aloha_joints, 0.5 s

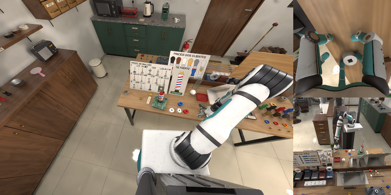R joints 47 48 110 1 23 35, 384 -348 16, 0 1 -100, 11 -99 -1, 83, tips 0 -50 146, 47 -15 146, 29 40 146, -29 40 146, -47 -15 146. Torso joints 755. Base. Camera 12 187 888, 54 2 -84, 3 -100 0
[0.826, 0.841, 1.916, 0.022, 0.395, 0.610, 0.52, 0.000, -0.050, 0.146, 0.047, -0.015, 0.146, 0.029, 0.040, 0.146, -0.029, 0.040, 0.146, -0.047, -0.015, 0.146, 0.755, 0.000, 0.000, 0.000]

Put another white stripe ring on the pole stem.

[0.828, 0.844, 1.908, 0.022, 0.400, 0.608, 0.44, 0.000, -0.042, 0.145, 0.038, -0.012, 0.145, 0.024, 0.033, 0.145, -0.024, 0.033, 0.145, -0.038, -0.012, 0.145, 0.755, 0.000, 0.000, 0.000]
